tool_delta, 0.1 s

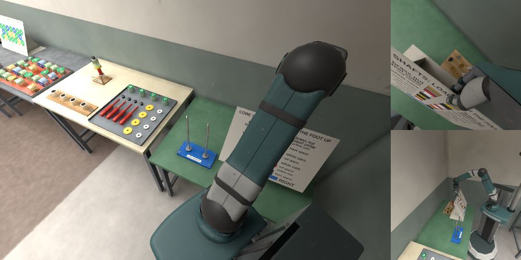R 375 574 478, -27 80 -54, 36 60 71, 0, tips 15 38 124, 22 49 125, 5 51 125. Base. Head -36 52. Camera 1645, 0 78 62, 100 0 0

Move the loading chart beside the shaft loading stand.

R519535475500500500500t504532484i497477488m500491495 B500500500
